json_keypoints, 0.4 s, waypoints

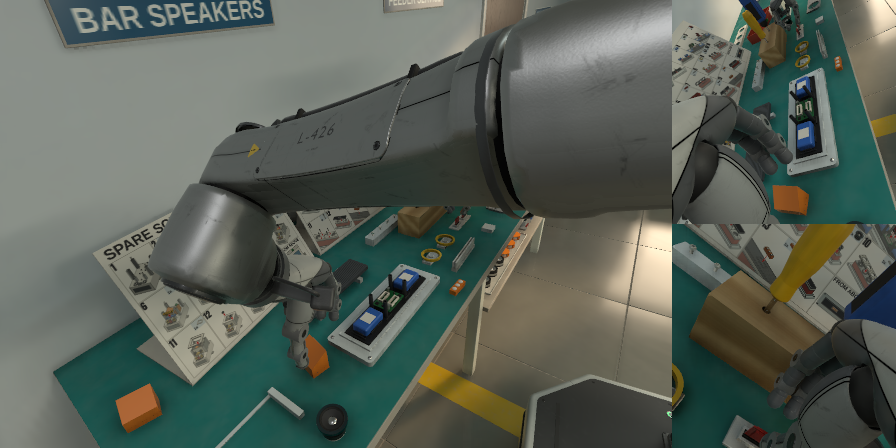R 541 -209 57, 3 -1 -100, 99 -17 3, 20, tips 16 32 135, 26 69 135, 7 69 135, -11 43 71. L 566 486 218, 0 0 -100, -21 98 0, 66, tips 12 -10 134, 26 -92 135, 7 -92 135, -11 -44 71. Base. Camera 347 744 565, 48 -73 -49, -86 -49 -11
{"right": {"points": [537.0, -207.8, 177.3, 520.9, -205.6, 56.7, 560.8, -212.3, 58.1], "thumb": [15.5, 32.4, 134.7], "index": [25.7, 68.8, 135.5], "middle": [6.8, 69.2, 135.5], "ring": [-10.6, 43.3, 71.5]}, "left": {"points": [566.4, 486.1, 338.0, 557.3, 527.9, 217.9, 575.0, 443.5, 218.2], "thumb": [11.9, -9.7, 133.6], "index": [25.7, -92.0, 135.1], "middle": [6.7, -92.3, 135.4], "ring": [-10.6, -43.7, 71.3]}, "base": [0.0, 0.0, 0.000]}

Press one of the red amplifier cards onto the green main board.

{"right": {"points": [533.8, -208.4, 149.9, 517.7, -206.1, 29.3, 557.6, -212.8, 30.6], "thumb": [15.2, 31.6, 134.7], "index": [25.7, 69.2, 135.5], "middle": [6.8, 69.1, 135.5], "ring": [-10.6, 43.8, 71.0]}, "left": {"points": [566.3, 486.1, 338.1, 557.2, 527.9, 218.0, 574.9, 443.4, 218.3], "thumb": [12.2, -9.8, 133.6], "index": [25.7, -91.6, 135.1], "middle": [6.6, -92.5, 135.4], "ring": [-10.5, -43.7, 71.4]}, "base": [0.0, -0.1, 0.000]}
